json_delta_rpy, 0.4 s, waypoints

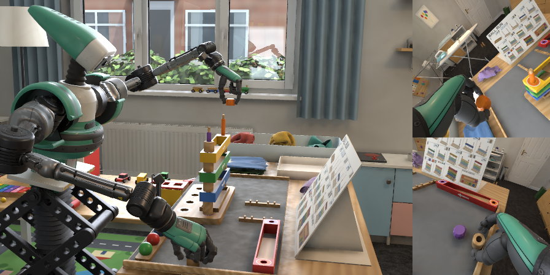R 536 -431 39, -2 41 -91, 100 5 0, 46, tips 15 17 124, 24 78 126, 6 77 125, -10 40 66, -22 40 59. L 544 332 337, 0 0 -100, -98 18 0, 20, tips 15 -22 124, 15 -69 125, 6 -44 67, -10 -42 59, -21 -40 54. Base. Camera 731 -1541 549, -14 97 -19, 99 15 1

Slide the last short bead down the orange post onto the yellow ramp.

{"right": {"position": {"x": -0.1, "y": 0.2, "z": -7.1}, "rotation": {"roll": -0.6, "pitch": -0.1, "yaw": -0.5}, "thumb": {"thumb_x": 0.1, "thumb_y": 0.1, "thumb_z": 0.0}, "index": {"index_x": 0.0, "index_y": 0.1, "index_z": 0.0}, "middle": {"middle_x": 0.0, "middle_y": -0.4, "middle_z": -0.1}, "ring": {"ring_x": 0.0, "ring_y": 0.0, "ring_z": -0.1}, "little": {"little_x": 0.1, "little_y": 0.0, "little_z": 0.1}}, "left": {"position": {"x": -0.3, "y": -0.1, "z": -0.1}, "grip": 0.05, "thumb": {"thumb_x": 0.0, "thumb_y": -4.8, "thumb_z": -0.9}, "index": {"index_x": 0.5, "index_y": 4.7, "index_z": -0.9}, "middle": {"middle_x": 0.0, "middle_y": -0.1, "middle_z": -0.2}, "ring": {"ring_x": -0.1, "ring_y": -0.1, "ring_z": -0.1}, "little": {"little_x": 0.4, "little_y": 0.0, "little_z": 0.1}}, "base": {"forward": 0.1, "left": 0.0, "turn_left": 0.0}}
